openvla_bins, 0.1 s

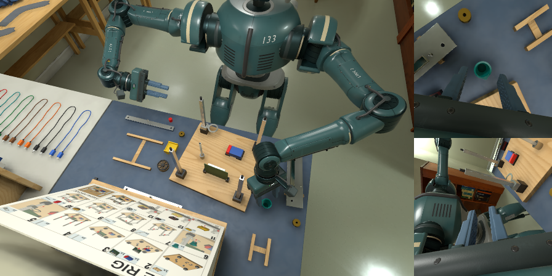R -157 -171 825, 97 24 9, -25 83 50, 21. L 197 198 731, 19 72 67, -89 41 -18, 52. Base. Camera 805, -6 -51 -86

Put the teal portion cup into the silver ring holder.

128 128 128 128 128 128 50 129 132 132 128 128 128 120 128 128 128
